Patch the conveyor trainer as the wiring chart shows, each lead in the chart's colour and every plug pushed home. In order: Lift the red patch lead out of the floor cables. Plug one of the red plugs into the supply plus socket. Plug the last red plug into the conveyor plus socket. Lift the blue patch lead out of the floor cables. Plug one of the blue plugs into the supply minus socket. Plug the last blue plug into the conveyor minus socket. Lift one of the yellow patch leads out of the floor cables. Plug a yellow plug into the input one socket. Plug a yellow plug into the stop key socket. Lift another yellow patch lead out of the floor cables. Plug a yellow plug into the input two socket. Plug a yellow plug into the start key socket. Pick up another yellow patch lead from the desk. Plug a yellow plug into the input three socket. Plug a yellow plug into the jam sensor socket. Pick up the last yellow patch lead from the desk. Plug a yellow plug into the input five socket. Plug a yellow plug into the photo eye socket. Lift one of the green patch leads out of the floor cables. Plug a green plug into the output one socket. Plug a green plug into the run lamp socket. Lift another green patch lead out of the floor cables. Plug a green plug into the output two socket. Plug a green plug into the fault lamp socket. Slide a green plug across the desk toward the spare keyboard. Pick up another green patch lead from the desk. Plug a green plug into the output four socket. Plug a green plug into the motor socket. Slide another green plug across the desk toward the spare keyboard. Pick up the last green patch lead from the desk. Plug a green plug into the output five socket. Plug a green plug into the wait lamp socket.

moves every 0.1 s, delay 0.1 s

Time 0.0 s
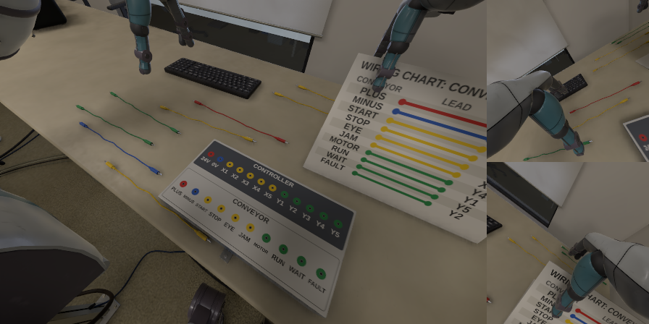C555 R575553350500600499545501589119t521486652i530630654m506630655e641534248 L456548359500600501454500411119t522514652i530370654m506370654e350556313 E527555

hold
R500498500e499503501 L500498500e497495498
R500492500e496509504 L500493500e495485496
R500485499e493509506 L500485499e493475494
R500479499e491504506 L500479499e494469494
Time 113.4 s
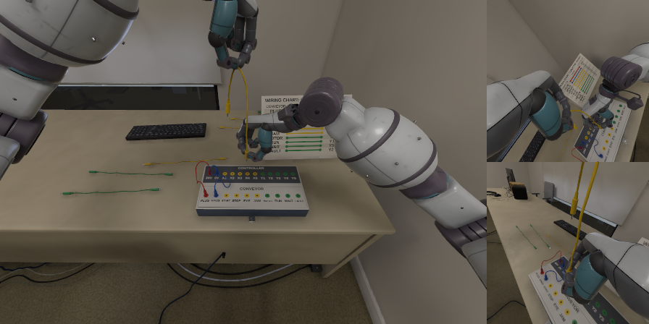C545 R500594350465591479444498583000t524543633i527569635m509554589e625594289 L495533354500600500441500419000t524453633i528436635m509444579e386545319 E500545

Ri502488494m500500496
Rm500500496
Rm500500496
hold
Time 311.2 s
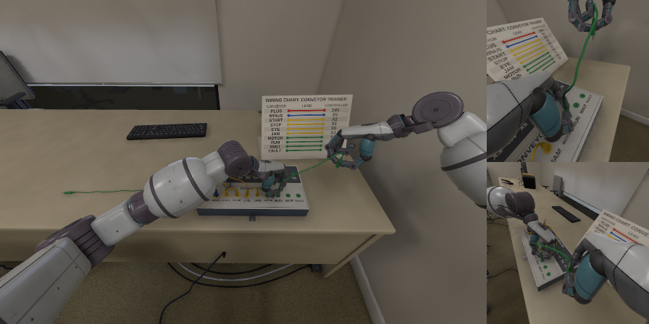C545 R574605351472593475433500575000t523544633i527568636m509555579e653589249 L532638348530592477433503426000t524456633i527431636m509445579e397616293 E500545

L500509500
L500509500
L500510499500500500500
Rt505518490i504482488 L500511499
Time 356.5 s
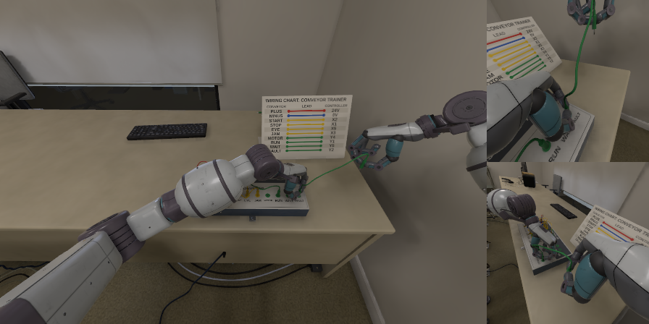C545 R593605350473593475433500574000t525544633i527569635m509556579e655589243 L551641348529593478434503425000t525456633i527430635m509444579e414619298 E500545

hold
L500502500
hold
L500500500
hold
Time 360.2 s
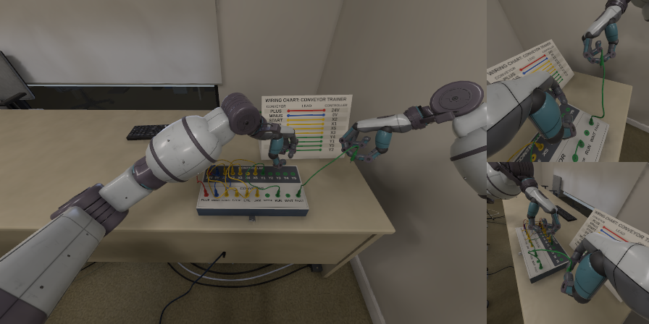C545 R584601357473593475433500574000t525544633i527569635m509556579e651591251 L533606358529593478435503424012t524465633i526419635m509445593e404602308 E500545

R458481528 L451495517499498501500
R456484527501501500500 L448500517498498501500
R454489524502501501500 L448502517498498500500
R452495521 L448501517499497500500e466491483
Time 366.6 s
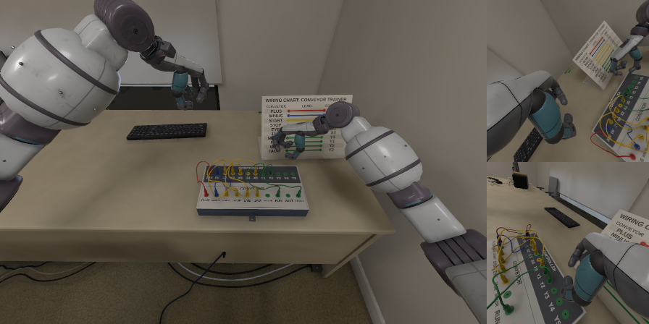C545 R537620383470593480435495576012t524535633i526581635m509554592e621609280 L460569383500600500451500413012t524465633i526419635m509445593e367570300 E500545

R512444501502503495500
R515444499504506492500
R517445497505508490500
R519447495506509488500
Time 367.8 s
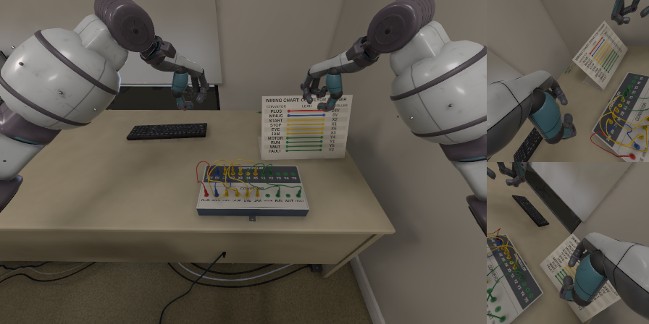C545 R554570381499600500455500589012t524535633i526581635m509554593e632580291 L460569383500600499451500413012t524465633i526419635m509445593e367570300 E500545

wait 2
B506499500
B517498500
L500501502500499500500 B530496500
B542495500
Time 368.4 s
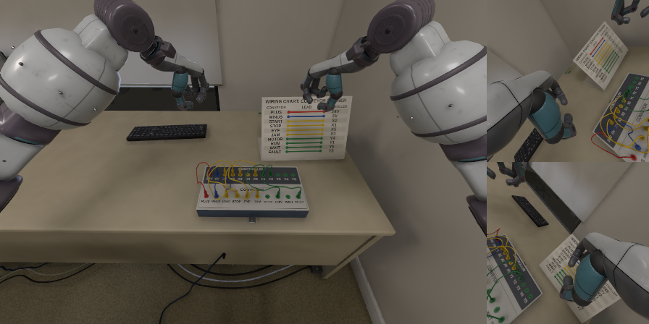C545 R554569382499600501455499589012t524535633i526581635m509554593e632581292 L460568384500600500451500413012t524465633i526419635m509445593e367570302 E500545

B552494500
B560493500
B564492501
B566492501
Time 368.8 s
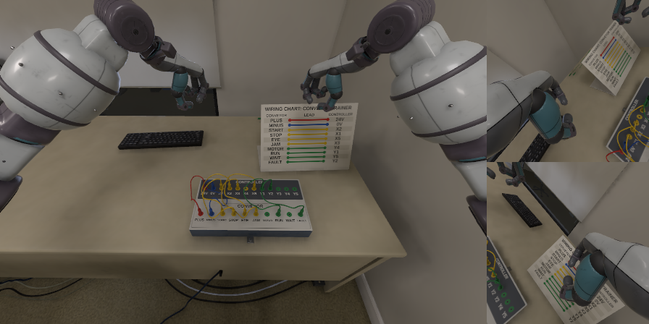C545 R554570382499600500455499589012t524535633i526581635m509554593e632580295 L460569383500600500452500412012t524465633i526419635m509445593e367570304 E500545

B566492500
B564493500
B558493500
B550494500
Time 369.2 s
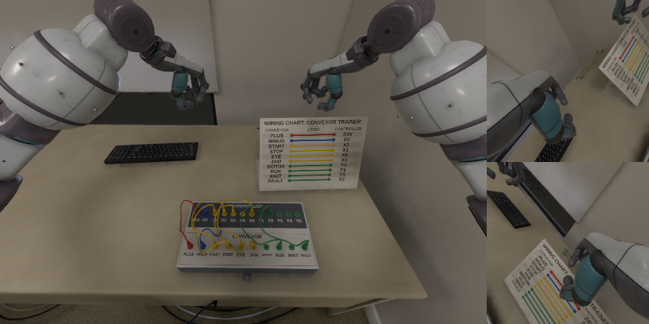C545 R554570381499600500455500589012t524535633i526581635m509554593e632580291 L460569383500600500452500412012t524465633i526419635m509445593e367570300 E500545

B541495500
B530497501
B517498500
hold
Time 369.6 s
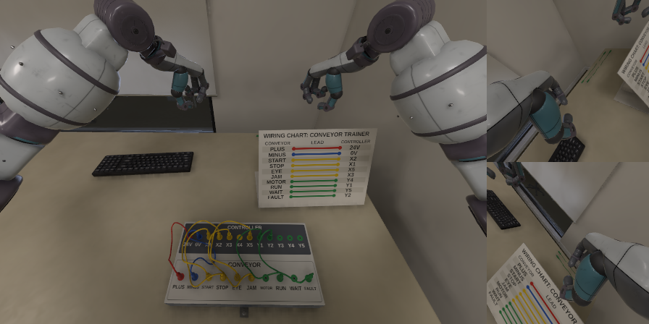C545 R554570381499600500455500589012t524535633i526581635m509554593e632580290 L460569383500600499452499412012t524465633i526419635m509445593e367569300 E500545

hold
hold
hold
hold
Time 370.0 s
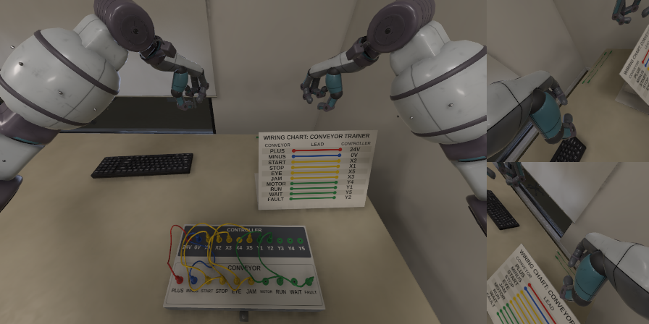C545 R554570382499600500455499589012t524535633i526581635m509554593e632580292 L460569383500600500452500412012t524465633i526419635m509445593e367570301 E500545

L500502503
hold
hold
hold
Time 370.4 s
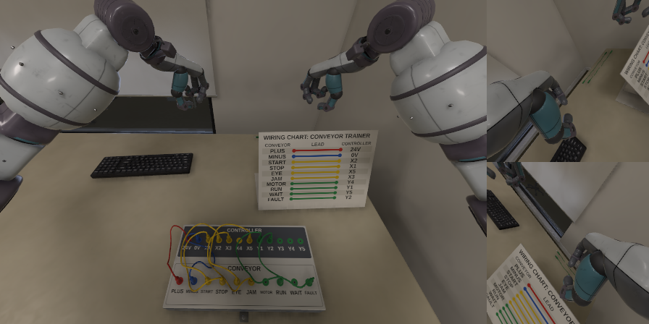C545 R554570381499600500455500589012t524535633i526581635m509554593e632580290 L460569383500600500452500412012t524465633i526419635m509445593e367570300 E500545

hold
L503503504
L507507507499499499500
L514513513499499498500
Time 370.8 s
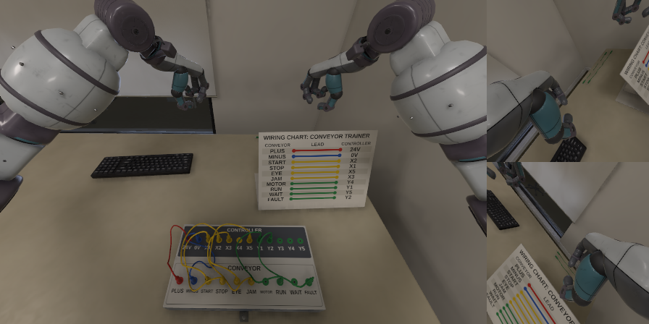C545 R554570382499600500455500589012t524535633i526581635m509554593e632580291 L460569384500600500452500412012t524465633i526419635m509445593e367570301 E500545

L520519519499498497500
L526525525499498496500
L530529529499497496500
L532531531499497496500
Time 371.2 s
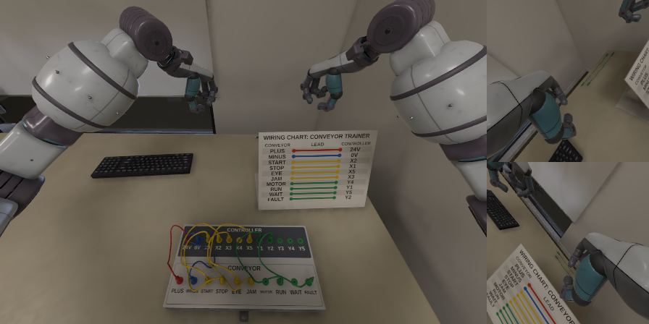C545 R554570382499600500455500589012t524535633i526581635m509554593e632580291 L468576391504600498454500411012t524465633i526419635m509445593e374574305 E500545

L532531531499497496500
L532531531499497495500
L532531531499496495500
L532531531499496496500
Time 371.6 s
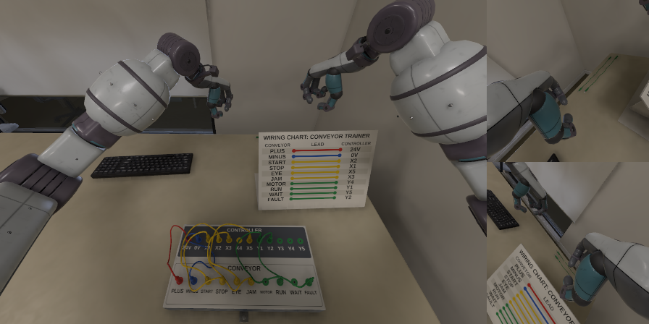C545 R554570382499600500455500589012t524535633i526581635m509554593e632580291 L482589404511599495457500410012t524465633i526419635m509445593e387580311 E500545

L533531530500497496500e532510512
L533531530500497495500e532509511
L532531531500497495500
L532530531500496495500
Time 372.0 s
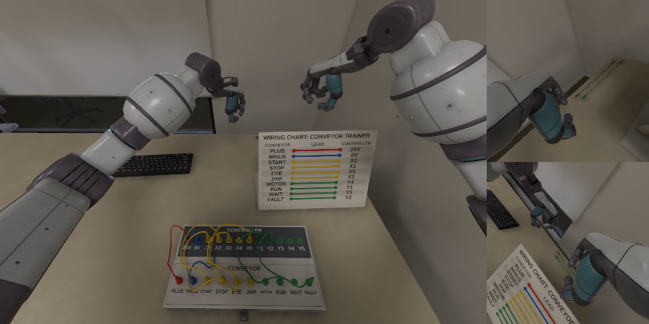C545 R554570381499600500455500589012t524535633i526581635m509554593e632580291 L497603418518598492462500408012t524465633i526419635m509445593e406585318 E500545

L532531531500496495500
L532531530499497496500
L532531530499497496500
L532531530500496495500
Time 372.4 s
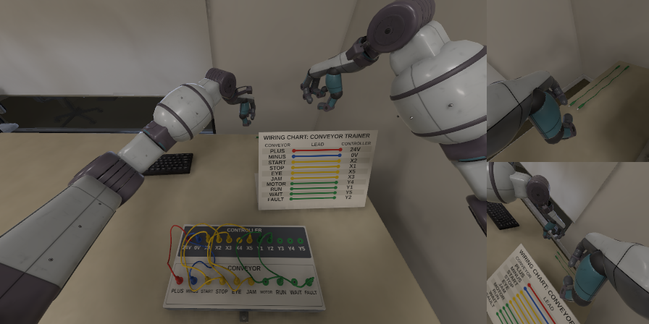C545 R554570382499600500455500589012t524535633i526581635m509554593e632580291 L509614429524597490465499406012t524465633i526419635m509445593e419587321 E500545

L531532530500496495500
L528533527500497496500
L523533522500497497500
L515533515
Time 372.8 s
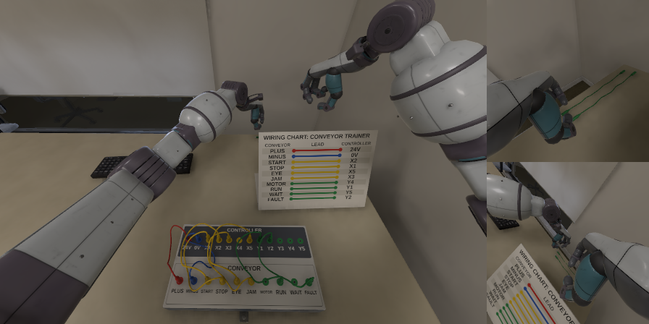C545 R554570381499600500455500589012t524535633i526581635m509554593e632580291 L522626441531595489469499405012t524465633i526419635m509445593e439586324 E500545

L509529509501498499500
L504522504
L501514501
L499506501
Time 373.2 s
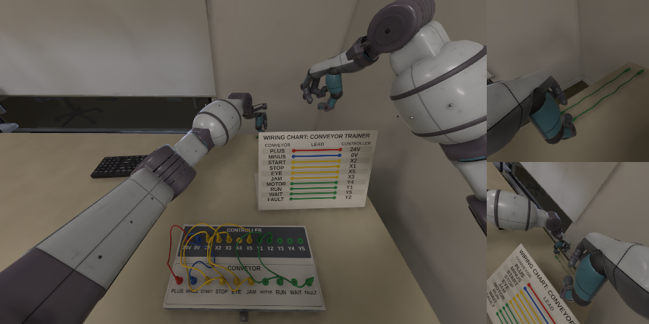C545 R554570381499600500455500589012t524535633i526581635m509554593e632580291 L527639446533594489471499404012t524465633i526419635m509445593e450586324 E500545

L499502500
hold
hold
hold
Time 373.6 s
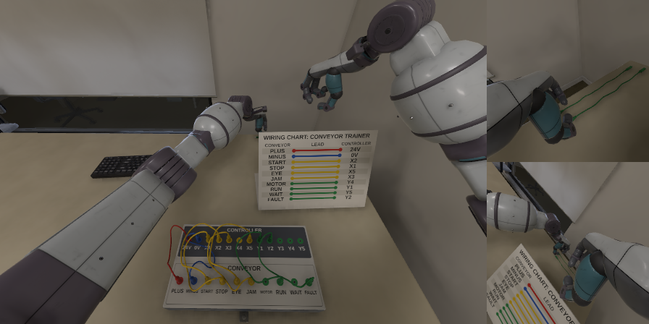C545 R554570382499600500455500589012t524535633i526581635m509554593e632580291 L527640446533594490471500404012t524465633i526419635m509445593e450586324 E500545

L500503501
L501508502
L501515502501500500500
L501521501
L501526500
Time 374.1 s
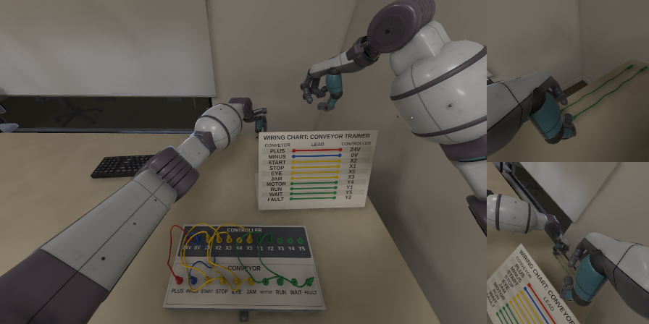C545 R554570382499600500455500589012t524535633i526581635m509554593e632580291 L527644447533594491471500404012t524465633i526419635m509445593e453587324 E500545

L501526500e511498501
L500520500e507495501
L499512500e504497502
L500505500e502499501
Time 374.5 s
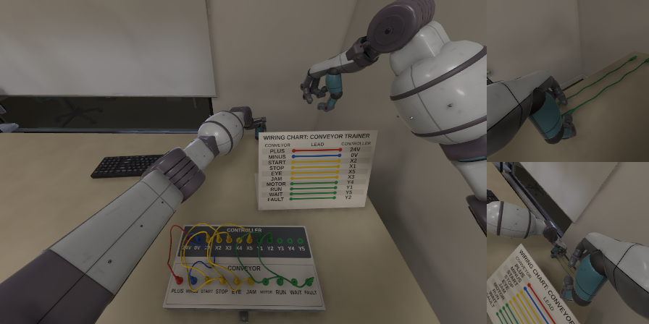C545 R554570382499600500455500589012t524535633i526581635m509554593e632580291 L527653447533594491471500404012t524465633i526419635m509445593e456586324 E500545

hold
hold
hold
hold
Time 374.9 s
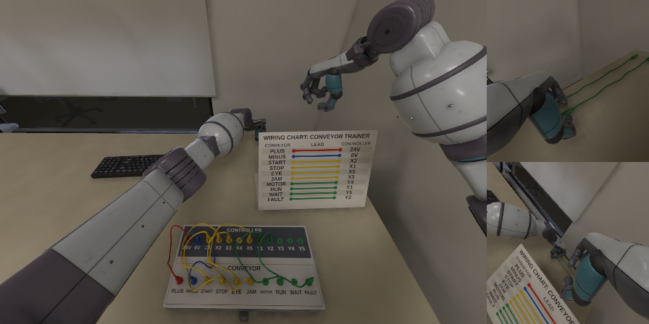C545 R554570382499600500455500589012t524535633i526581635m509554593e632580291 L528654447533594491471501404012t524465633i526419635m509445593e456586324 E500545

L500502500
L500504499499500500500
L500505499e502496502
L500504500e501496502
L498505501e501497501
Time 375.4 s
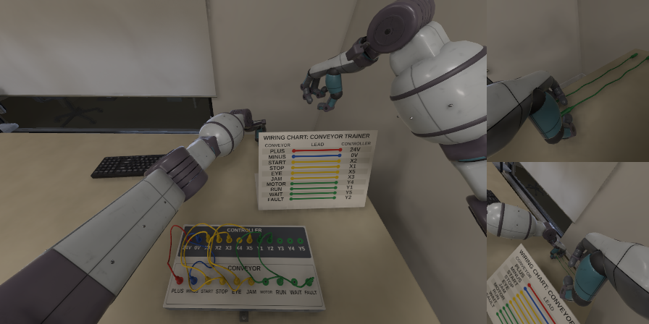C545 R554570382499600500455500589012t524535633i526581635m509554593e632580291 L528656446533594490471500404012t524465633i526419635m509445593e457585324 E500545

L500506500e502497500
L500500500
hold
hold
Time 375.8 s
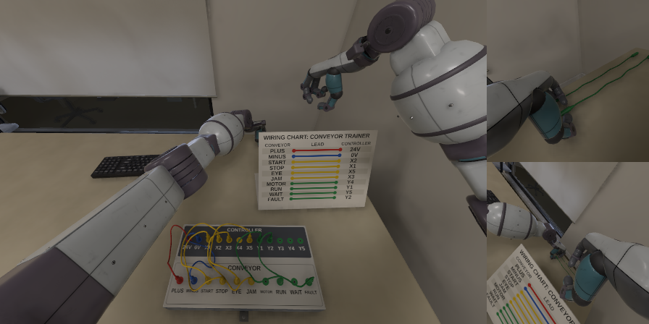C545 R554570382499600500455500589012t524535633i526581635m509554593e632580291 L528656447533594490471500404012t524465633i526419635m509445593e457584325 E500545

hold
Li500500501
hold
hold
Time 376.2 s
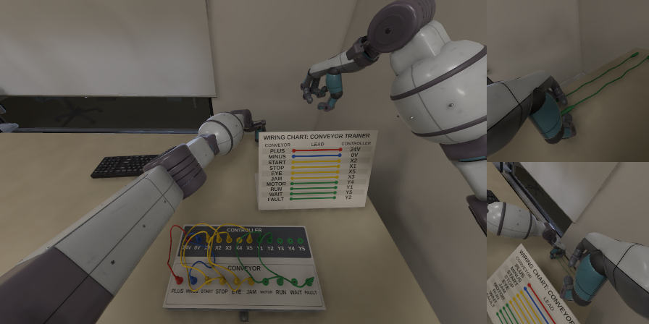C545 R554570381499600500455500589012t524535633i526581635m509554593e632580291 L527656447533594490471500404012t524464633i526419635m509445593e457584325 E500545

Li500499500
Li500501500
Lt500496500i501505500
hold
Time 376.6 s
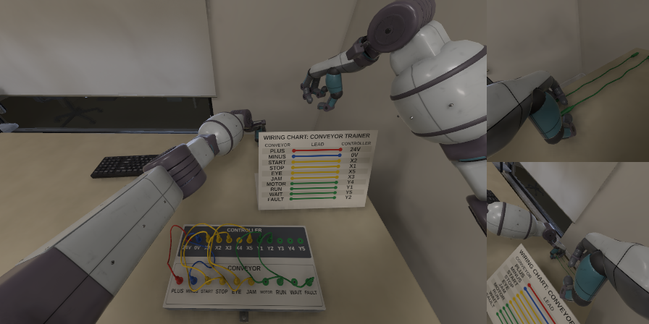C545 R554570381499600500455500589012t524535633i526581635m509554593e632580291 L528656446533594490471500404012t524464633i526419635m509445593e457584325 E500545

Lt500496500i501505500
L500501500i500505500
Lt500498500i500505500
Lt499498500i500505500
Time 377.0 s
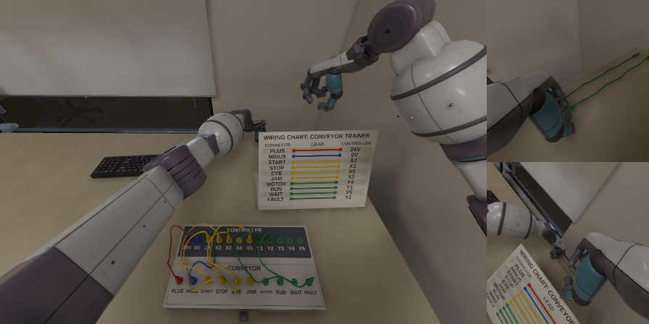C545 R554570381499600500455500589012t524535633i526581635m509554593e632580291 L528656446533594490471500404004t524460633i527426636m509445593e457584325 E500545

Lt500497500i501505500
Lt500496500i501505500
Lt500499500i500501499
Lt500497499i500504498m500500498
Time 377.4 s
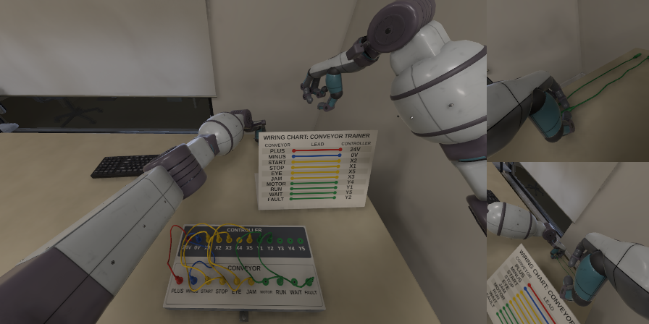C545 R554570382499600500455500589012t524535633i526581635m509554593e632580291 L528656447533594490471500404000t524458633i528431636m509445593e457584325 E500545

Lt500495498i501505497m500501496
hold
Lt501497499m500500496
Lt501497499m500500496
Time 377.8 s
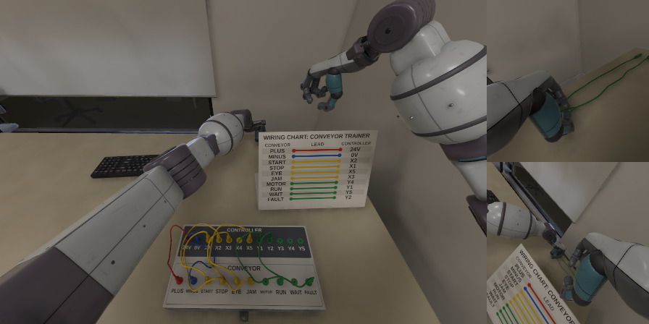C545 R554570381499600500455500589012t524535633i526581635m509554593e632580291 L528656447533594490471500404000t524457633i528432635m509446589e457584325 E500545

Lm500500496
L500501500m500500496
hold
hold
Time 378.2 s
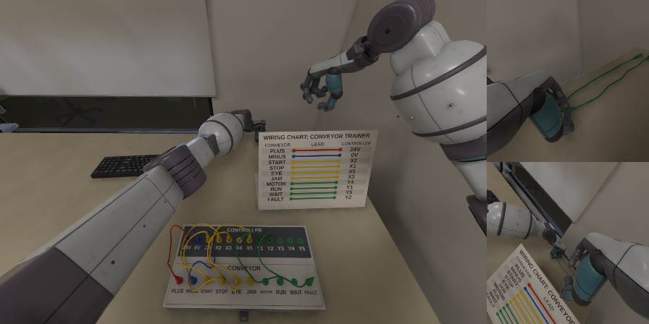C545 R554570381499600500455500589012t524535633i526581635m509554593e632580291 L528656447533594490471500404000t524457633i528432635m509446584e457584325 E500545

L499498500
L498496500
L492493499
L485491498t500497499i500503499m500499499
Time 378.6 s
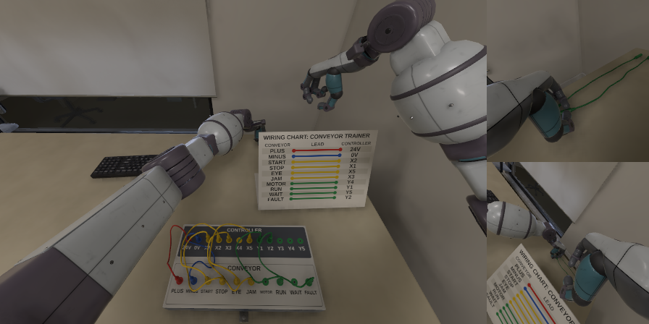C545 R554570381499600500455500589012t524535633i526581635m509554593e632580291 L527655446533594490471500404000t524457633i528432635m509446583e454584325 E500545

L473492496500500500500m500499500
L464495495t500498499i500502499m500500501
L456499494
L454500493
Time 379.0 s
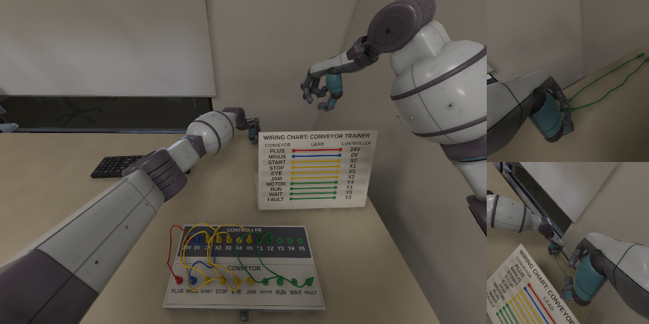C545 R554570381499600500455500589012t524535633i526581635m509554593e632580291 L515653445532594490472500404000t524457633i527432636m509445583e437589323 E500545

L454501493t501497499i501503498e456507491
L454501493m500500499e459504491
L454499493t501496499i501504498m500500498
L454500493t500497499
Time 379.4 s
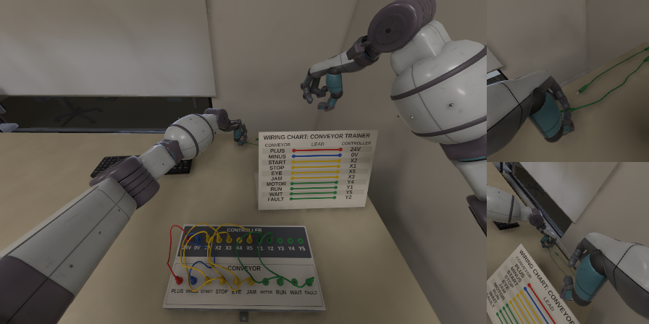C545 R554570381499600500455500589012t524535633i526581635m509554593e632580291 L498653442532594491472500404000t524457633i528432635m509445583e423591320 E500545

L454501493i500503499
L454501493t500498499
L457501494i500502499m500500502
L461503494e475500490
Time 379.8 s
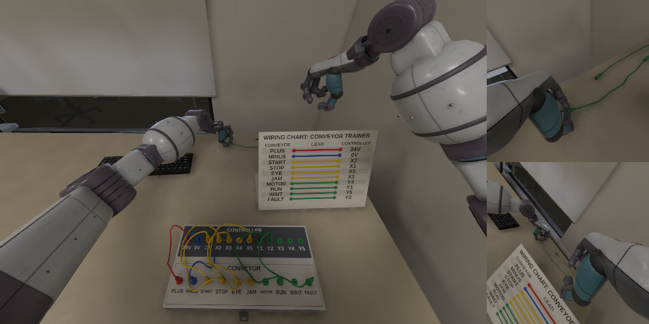C545 R554570381499600500455500589012t524535633i526581635m509554593e632580291 L477653439532594490471500404000t524457633i527432636m509445582e406593314 E500545

L471505495m500500503e482499493
L479507497500500500500
L488506498
L493505499
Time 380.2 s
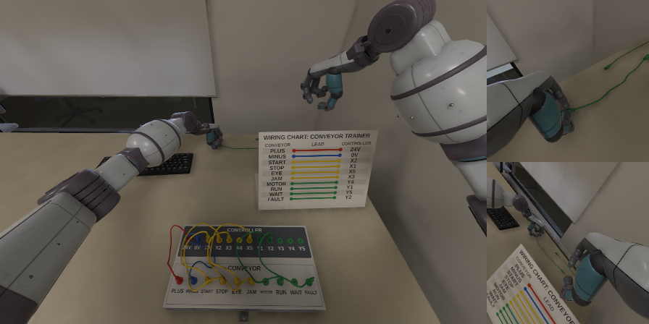C545 R554570381499600500455500589012t524535633i526581635m509554593e632580291 L465655437533594490471500404000t524457633i527432636m509445585e400594311 E500545

L497502500
hold
hold
hold
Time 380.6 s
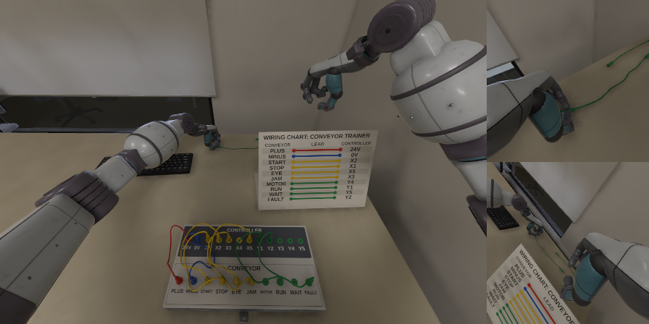C545 R554570381499600500455500589012t524535633i526581635m509554593e632580291 L464656437533594490471500404000t524457633i527432636m509445585e400594311 E500545

hold
hold
hold
hold
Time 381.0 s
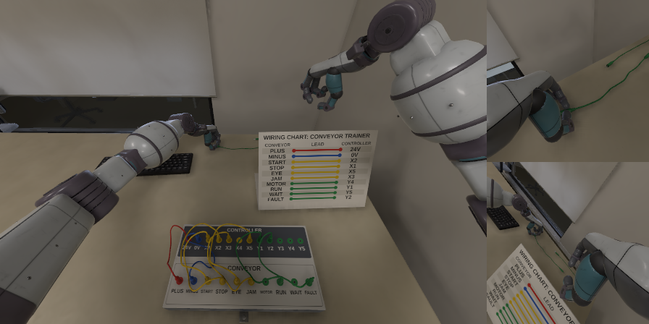C545 R554570381499600500455500589012t524535633i526581635m509554593e632580291 L464656437533594490471500404000t524457633i527432636m509445585e400594311 E500545

hold
hold
Lt500499500i500501500
Lt500501500i500499500
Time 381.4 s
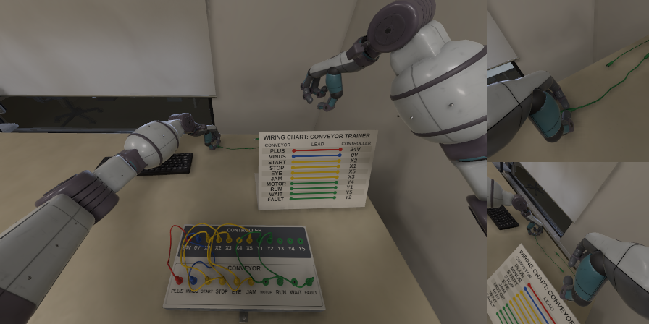C545 R554570381499600500455500589012t524535633i526581635m509554593e632580291 L464656437533594490471500404000t524457633i527432636m509445585e400594311 E500545

hold
Lt500501500i500499500
Lt500502500i500499500
Lt500503500i499497500
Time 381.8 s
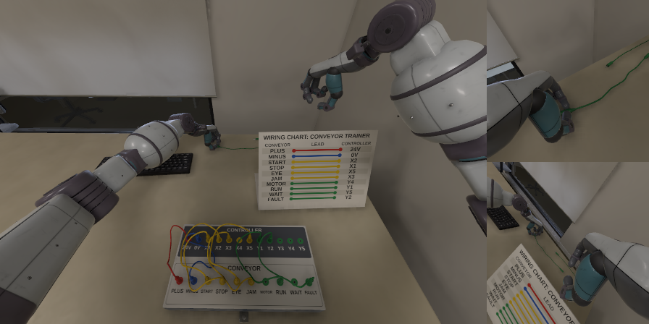C545 R554570381499600500455500589012t524535633i526581635m509554593e632580291 L464656437533594490471500404000t524458633i527431636m509445585e400594311 E500545

Lt500506500i499492500m500500502
Lt501508500i499489499m500500505
Lm500500506
Lt500502500m500500505
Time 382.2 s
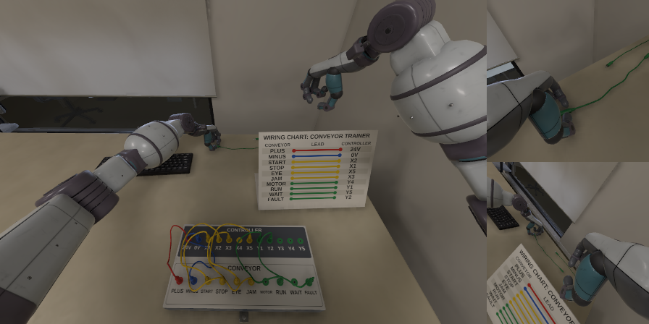C545 R554570381499600500455500589012t524535633i526581635m509554593e632580291 L464656437533594490471500404011t524465633i526422635m509446588e400594311 E500545

Lt500499500
hold
Lm500500501
hold
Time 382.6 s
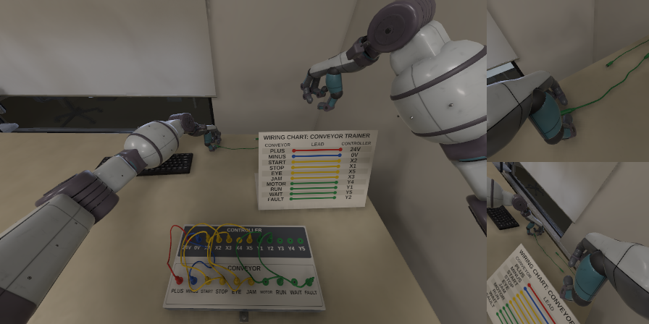C545 R554570381499600500455500589012t524535633i526581635m509554593e632580291 L464656437533594490471500404012t524465633i526419635m509446592e400594311 E500545

hold
L500499500
L500495500
L500489500
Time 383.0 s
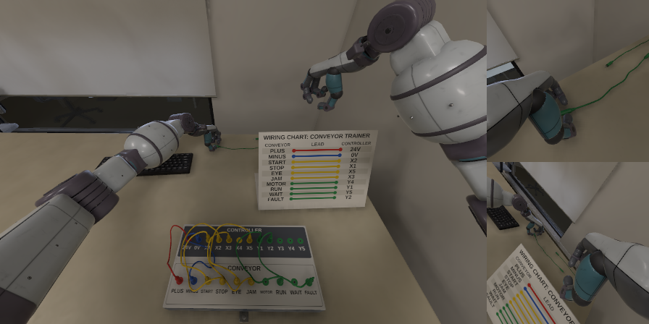C545 R554570381499600500455500589012t524535633i526581635m509554593e632580291 L464656437533594490471500404012t524465633i526419635m509446593e400594311 E500545

L503485500500499501500
L508483501500497503500
L518486503500493506500
L526491504500490508500
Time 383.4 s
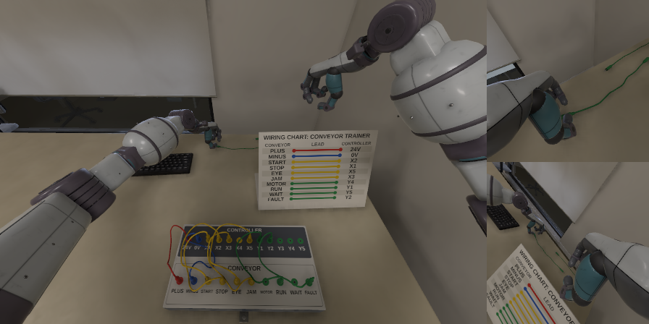C545 R554570381499600500455500589012t524535633i526581635m509554593e632580291 L466650438530595491474499403012t524465633i526419635m509446593e399591312 E500545

L533497504501488510500
L535498505501486512500
L536498506501486513500e532490517
L536499506501486512500e537490517
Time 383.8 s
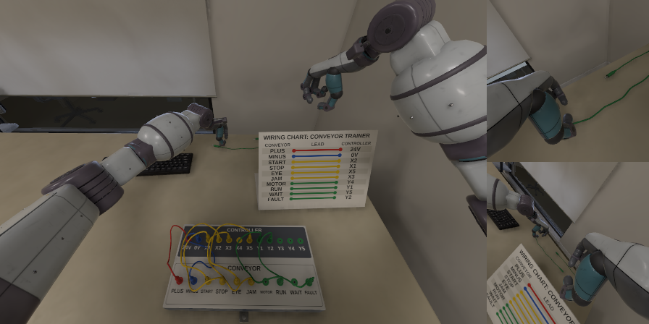C545 R554570381499600500455500589012t524535633i526581635m509554593e632580291 L479649439517598496493497400012t524465633i526419635m509446593e409588318 E500545

L533500505501487512500
L530503504501488511500
L521504503501491508500
L513505502501495505500
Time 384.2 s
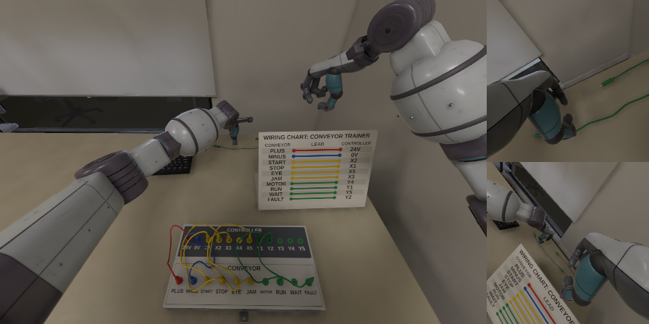C545 R554570381499600500455500589012t524535633i526581635m509554593e632580291 L491649442503600499511499401012t524465633i526419635m509446593e424586323 E500545

L504504501
hold
hold
hold
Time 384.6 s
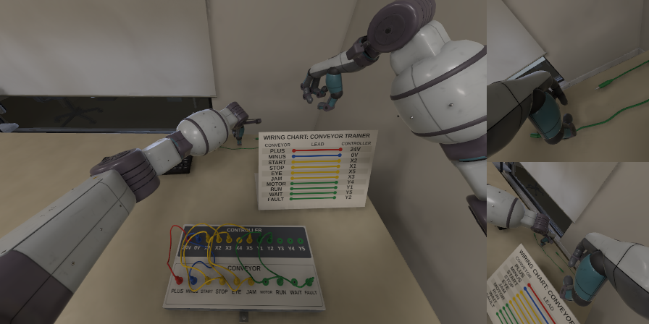C545 R554570381499600500455500589012t524535633i526581635m509554593e632580291 L493650442500600500514500401012t524465633i526419635m509446593e427586323 E500545

L501500500
hold
hold
hold
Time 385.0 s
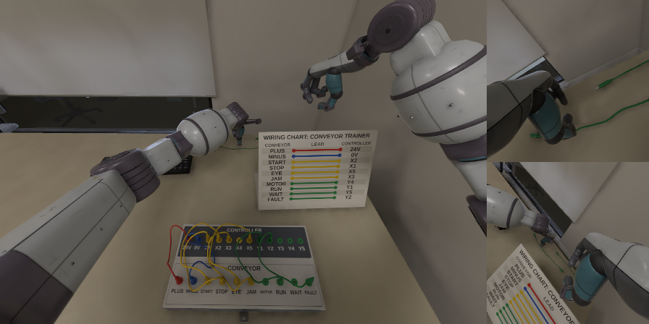C545 R554570381499600500455500589012t524535633i526581635m509554593e632580291 L493650442500600500514500401012t524465633i526419635m509446593e427586323 E500545

hold
hold
hold
hold
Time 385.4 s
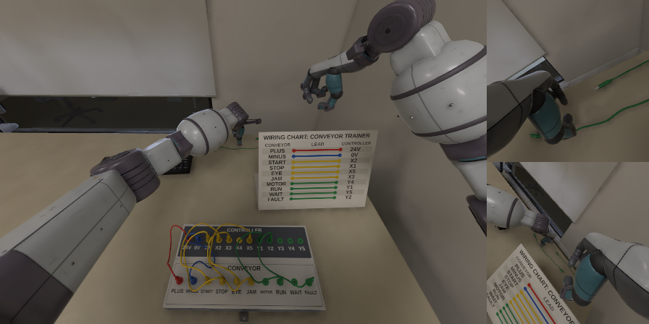C545 R554570381499600500455500589012t524535633i526581635m509554593e632580291 L493650442500600500514500401012t524465633i526419635m509446593e427586323 E500545

hold
hold
hold
hold
